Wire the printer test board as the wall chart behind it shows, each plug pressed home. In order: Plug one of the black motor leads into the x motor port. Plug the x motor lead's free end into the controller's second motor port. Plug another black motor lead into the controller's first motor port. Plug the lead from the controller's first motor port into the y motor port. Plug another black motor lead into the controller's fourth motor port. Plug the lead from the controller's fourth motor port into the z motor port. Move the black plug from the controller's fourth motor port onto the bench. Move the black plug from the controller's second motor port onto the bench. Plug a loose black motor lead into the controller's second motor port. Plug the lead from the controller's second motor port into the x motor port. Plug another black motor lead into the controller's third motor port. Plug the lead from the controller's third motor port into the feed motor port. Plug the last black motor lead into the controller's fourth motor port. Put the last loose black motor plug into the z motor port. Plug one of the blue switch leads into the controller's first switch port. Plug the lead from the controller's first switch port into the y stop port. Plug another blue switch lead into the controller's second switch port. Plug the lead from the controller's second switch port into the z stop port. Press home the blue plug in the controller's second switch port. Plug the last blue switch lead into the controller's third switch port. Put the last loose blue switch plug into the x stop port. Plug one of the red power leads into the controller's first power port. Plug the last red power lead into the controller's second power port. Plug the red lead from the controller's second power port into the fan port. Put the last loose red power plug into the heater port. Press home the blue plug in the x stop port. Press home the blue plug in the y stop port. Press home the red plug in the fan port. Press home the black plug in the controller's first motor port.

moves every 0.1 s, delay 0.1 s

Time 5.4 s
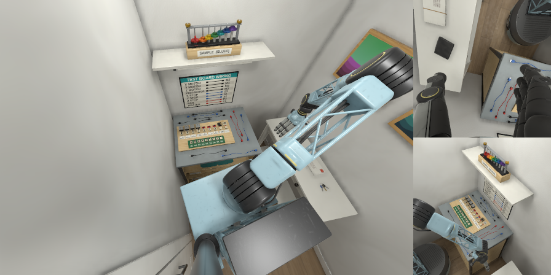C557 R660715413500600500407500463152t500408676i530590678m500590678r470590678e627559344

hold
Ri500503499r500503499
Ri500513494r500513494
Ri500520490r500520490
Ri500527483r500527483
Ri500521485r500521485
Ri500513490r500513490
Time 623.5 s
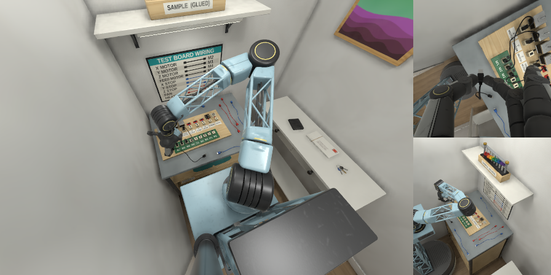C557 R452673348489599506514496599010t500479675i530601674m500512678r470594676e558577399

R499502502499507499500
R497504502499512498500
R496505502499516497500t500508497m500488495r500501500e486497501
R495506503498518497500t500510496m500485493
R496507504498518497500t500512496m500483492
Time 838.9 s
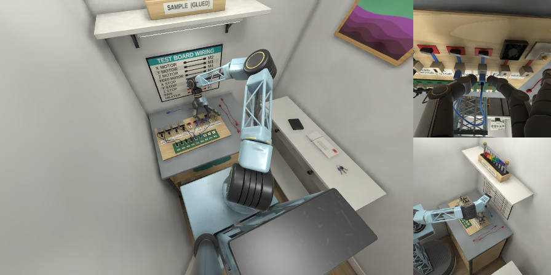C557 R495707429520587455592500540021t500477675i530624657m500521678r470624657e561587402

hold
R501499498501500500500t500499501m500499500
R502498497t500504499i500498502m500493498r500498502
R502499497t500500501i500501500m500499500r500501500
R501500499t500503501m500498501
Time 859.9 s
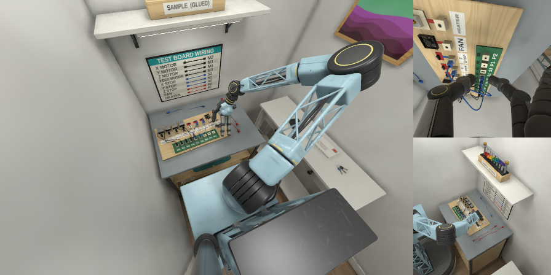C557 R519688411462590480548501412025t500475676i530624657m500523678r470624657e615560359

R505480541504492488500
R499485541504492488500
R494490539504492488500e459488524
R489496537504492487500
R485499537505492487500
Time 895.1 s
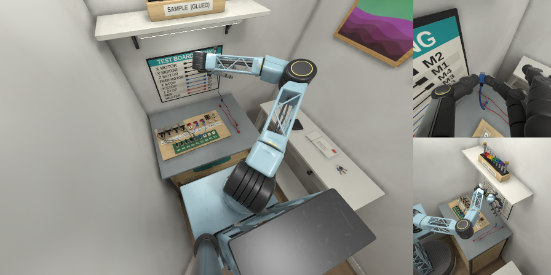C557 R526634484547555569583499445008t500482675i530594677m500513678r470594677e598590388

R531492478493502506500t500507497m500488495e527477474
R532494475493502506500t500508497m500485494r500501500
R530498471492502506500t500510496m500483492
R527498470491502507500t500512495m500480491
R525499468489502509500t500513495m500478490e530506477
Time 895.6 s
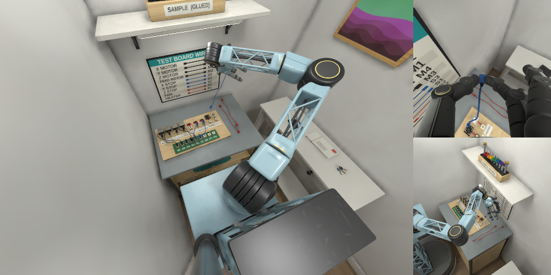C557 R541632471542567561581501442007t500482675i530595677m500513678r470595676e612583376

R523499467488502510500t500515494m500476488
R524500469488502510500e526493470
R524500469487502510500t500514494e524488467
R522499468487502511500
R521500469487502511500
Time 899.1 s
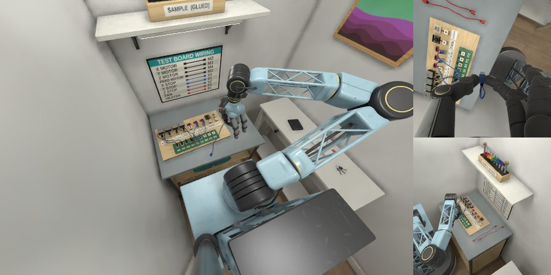C557 R532648376500600508564506424008t500482675i530594677m500513678r470594676e643579337

hold
R500500500500501500500
hold
hold
hold
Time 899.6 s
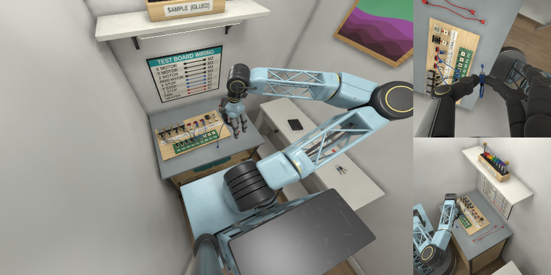C557 R532648376500600508564506423008t500482675i530594677m500513678r470594676e643578337

hold
hold
hold
hold
hold
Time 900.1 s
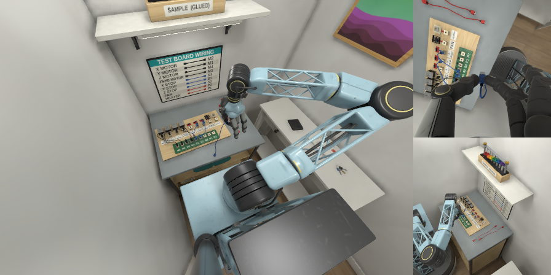C557 R532648376500600508564506423008t500482675i530594677m500513678r470594676e643578337

hold
hold
hold
hold
hold
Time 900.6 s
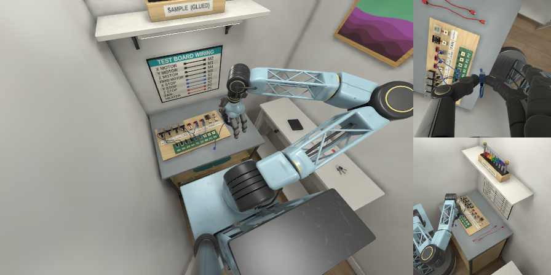C557 R532648376500600508564506423008t500482675i530594677m500513678r470594676e643578337

hold
hold
hold
hold
hold
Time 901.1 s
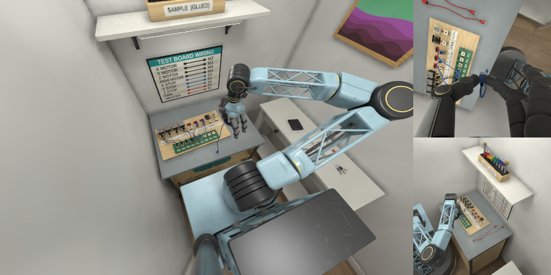C557 R532648376500600508564506423008t500482675i530594677m500513678r470594676e643578337

hold
hold
hold
hold
hold
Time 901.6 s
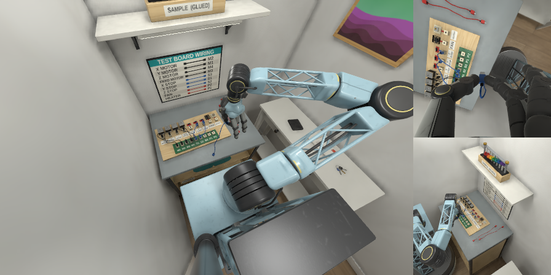C557 R532648376500600508564506423008t500482675i530594677m500513678r470594676e643578337

hold
hold
hold
hold
hold
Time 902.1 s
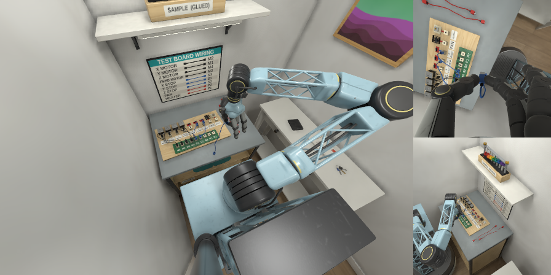C557 R532648376500600508564506423008t500482675i530594677m500513678r470594676e643578337

hold
hold
hold
hold
hold
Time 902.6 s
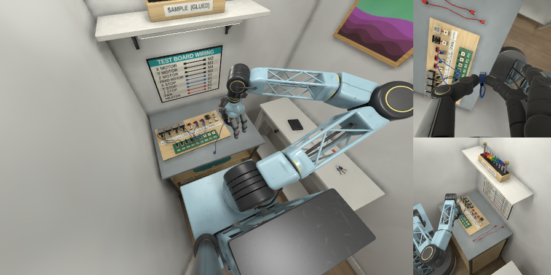C557 R532648376500600508564506423008t500482675i530594677m500513678r470594676e643578337

hold
hold
hold
hold
hold
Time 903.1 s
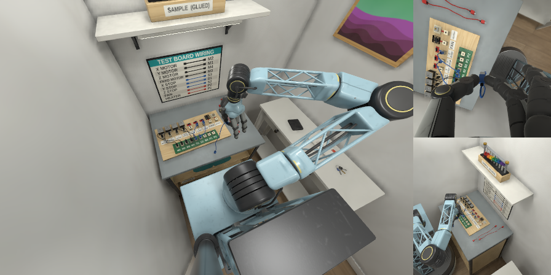C557 R532648376500600508564506423008t500482675i530594677m500513678r470594676e643578337

hold
hold
hold
hold
hold
hold
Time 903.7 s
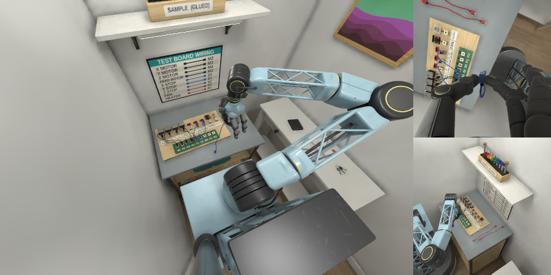C557 R532648376500600508564506423008t500482675i530594677m500513678r470594676e643578337

hold
hold
hold
hold
hold
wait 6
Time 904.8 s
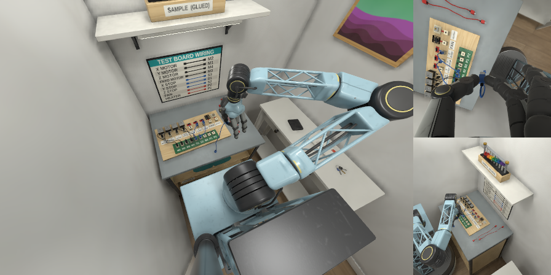C557 R532648376500600508564506423008t500482675i530594677m500513678r470594676e643578337

R498504499498501501500
R496510498496503502500e501510506
R493517498495505503500
R492521497496505503500
R490521495497505503500t500506498m500488495
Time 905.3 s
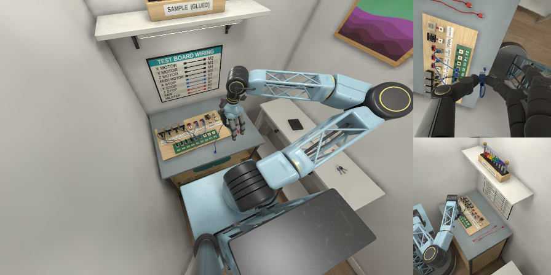C557 R530652375497600503559504420008t500482675i530594677m500513678r470594676e642581339

R489521495498504503500t500508497m500485494
R488521495499503502500t500510496m500483492e496510514
R487521496499502502500t500511495m500481491
R487521497499502502500t500513495m500478490
R489521499498503503500t500514494m500476488
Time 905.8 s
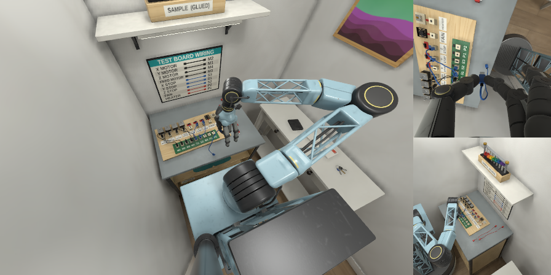C557 R524664372494600500555503416007t500483674i530594677m500513678r470594676e641586346

R489522500498503504500
R488523502498503505500e500522511
R489522504497503505500
R489521507497503505500
R490520510497503506500
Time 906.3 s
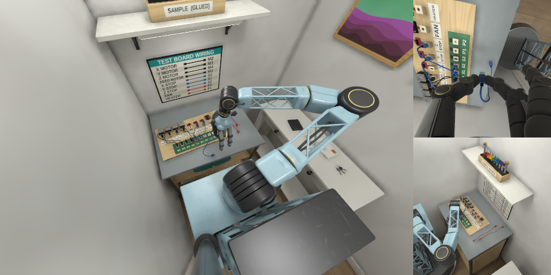C557 R518676373486599495549503413006t500483674i530594677m500513678r470594676e640595352

R491518512497503507500e504529502
R492517515497503507500
R491517516497503507500t500512495m500479490
R490517518497503507500t500507498i500499500m500487495r500499500
R491516518497502508500t500506498m500489495e502532501
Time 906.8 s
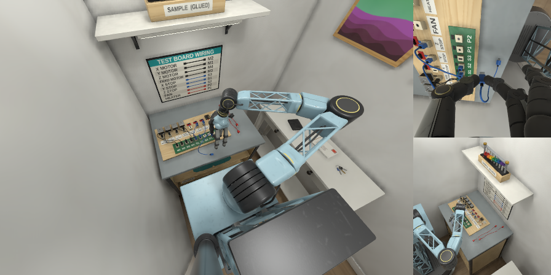C557 R512685380475596490545503411007t500483674i530594677m500513678r470594676e641608354

R493515519496502508500t500508497i500501500m500486494
R494514520496502509500t500507497i500501500m500488495
R494513521496502509500t500506498m500490496r500501500
R495514520496502509500m500488495e502534496
R495516519497502509500m500489496
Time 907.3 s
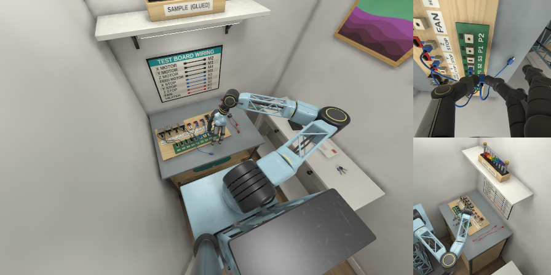C557 R508692391460590484541502409008t500482675i530594677m500513678r470594676e642624355

R493518517497502509500m500488495
R491519514497502508500
R490519511497502508500m500489496
R492518506498501506500e497527498
R493515501499501503500
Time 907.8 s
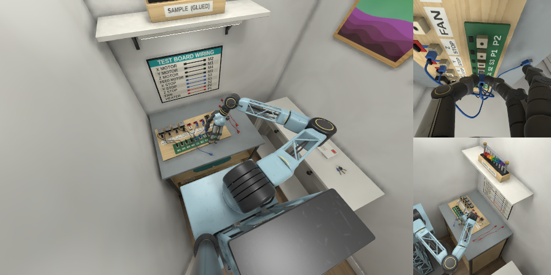C557 R504703398446582479538502408008t500482675i530594677m500513678r470594677e640644353

R494511498
R495507498500500501500
R497504498500500501500
R499502500
hold
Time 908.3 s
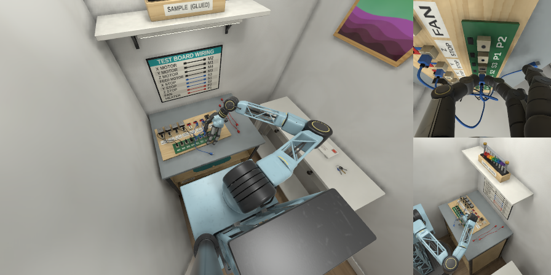C557 R501706398445581479538502408008t500482675i530594677m500513678r470594677e640646354

R500500500
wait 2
R499501499500500499500
R499502499500499498500
R498503499499499498500
R499504500
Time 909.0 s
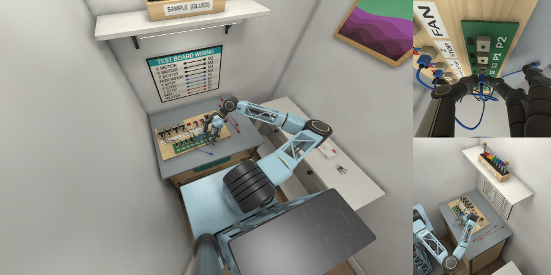C557 R501706397446582479539502408008t500482675i530594677m500513678r470594677e639645355

R500503500
R501502500
R500502500
R500503500
R500503500
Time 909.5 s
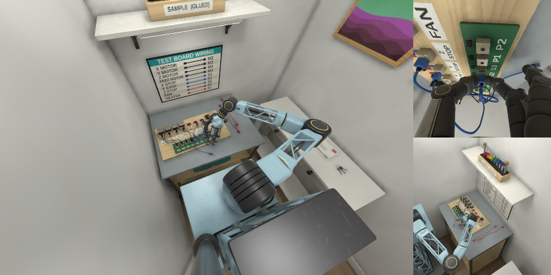C557 R501708397447582478539501408008t500482675i530594677m500513678r470594677e639646355

R500503500
R499503500
R499503500m500488495e498504500
Rt500508497m500485494
Rt500510496m500483492
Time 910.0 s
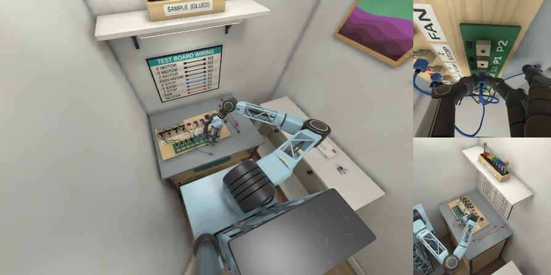C557 R501709398447582478539501408008t500482675i530594677m500513678r470594677e638647355

Rt500511495m500480491
Rt500513495m500478490
Rt500514494m500476488
R499503500
R498503500t500511496m500482492
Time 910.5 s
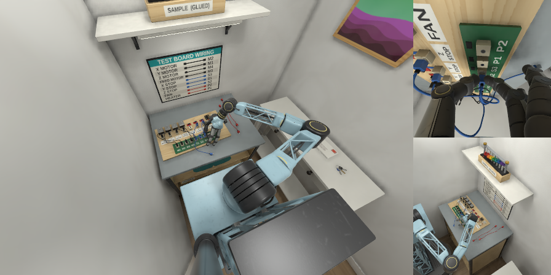C557 R501710398447582478539501408006t500483674i530594677m500513678r470594677e638648355

Rt500503499m500494498
R499503500t500499500m500500501
Rm500501500
Rt500499500
Rt500499500m500500499
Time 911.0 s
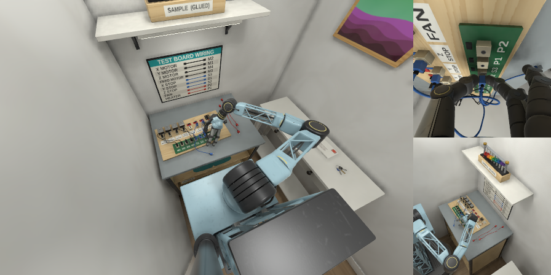C557 R501710397447582478539501408011t500481674i530594677m500516678r470594677e638648355

Rt500497500m500502499
Rt500496500m500503500
Rm500503500
Ri500510495m500503500r500510495
Rt500499501i500517491m500503500r500517491
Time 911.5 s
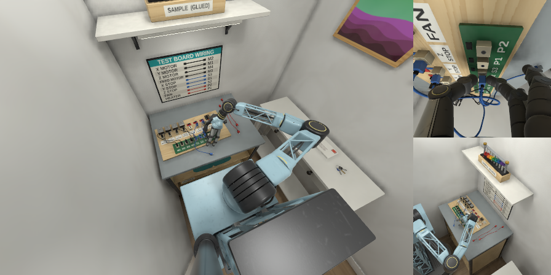C557 R501711397447582478539501408017t500478675i530594677m500518678r470595676e638648355

R500500499500499499500i500517490r500517490
R499500499i500516489r500516489
R498499499501499498500i500514489r500514489
R498498499501499497500i500511492r500511492
R498497499
